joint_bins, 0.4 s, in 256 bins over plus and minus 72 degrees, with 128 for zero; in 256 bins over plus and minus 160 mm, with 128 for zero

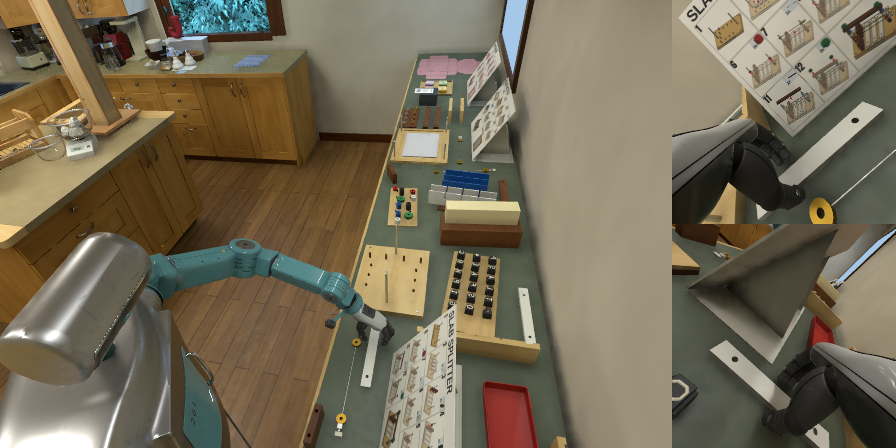R joints 54 39 -28 36 83 -73 -80, 552 -427 882, 0 0 -100, 58 82 0, 43, tips 15 18 124, 21 76 125, 4 76 125. L joints 65 31 -77 74 58 -44 14, 588 141 885, 0 0 -100, -85 53 0, 40, tips 15 -19 124, 21 -75 125, 4 -75 125. Torso joints 372. Base. Camera 345 -491 1893, 20 75 -63, 94 -33 -9

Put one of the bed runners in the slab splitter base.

128 127 128 127 128 128 127 116 128 128 128 128 128 128 128 128 128 128 128 128 127 128 129 128 109 128 128 128 128 128 128 128 128 128 128 128 128 128
